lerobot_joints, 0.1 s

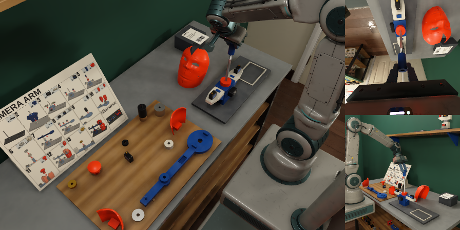R joints 5 0 -4 121 -39 60 -79, 413 -179 299, 0 -56 -83, 100 0 0, 23. Torso joints 500. Base. Camera 50 613 946, 39 -49 -78, -78 -63 0
{"j1.pos": 4.8, "j2.pos": -0.1, "j3.pos": -4.1, "j4.pos": 120.7, "j5.pos": -39.3, "j6.pos": 60.4, "j7.pos": -78.7, "grip.pos": 21, "t1.pos": 500.2, "forward.pos": 0.0, "left.pos": 0.0, "turn_left.pos": 0.0}

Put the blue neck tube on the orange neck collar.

{"j1.pos": 4.9, "j2.pos": 0.3, "j3.pos": -4.2, "j4.pos": 121.4, "j5.pos": -39.7, "j6.pos": 59.4, "j7.pos": -78.1, "grip.pos": 0, "t1.pos": 500.2, "forward.pos": -0.1, "left.pos": 0.0, "turn_left.pos": 0.0}
